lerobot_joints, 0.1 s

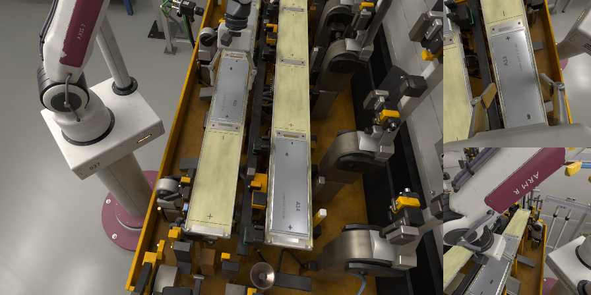R joints -77 29 97 162 -65 -49, 204 441 332, 23 -23 -95, -70 -71 0, 108. Camera 713 14 1014, -41 32 -85, 60 80 1
{"j1.pos": -76.6, "j2.pos": 29.1, "j3.pos": 97.0, "j4.pos": 162.1, "j5.pos": -65.2, "j6.pos": -49.4, "grip.pos": 75}

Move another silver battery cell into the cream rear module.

{"j1.pos": -76.6, "j2.pos": 29.6, "j3.pos": 97.6, "j4.pos": 162.0, "j5.pos": -64.1, "j6.pos": -49.0, "grip.pos": 75}
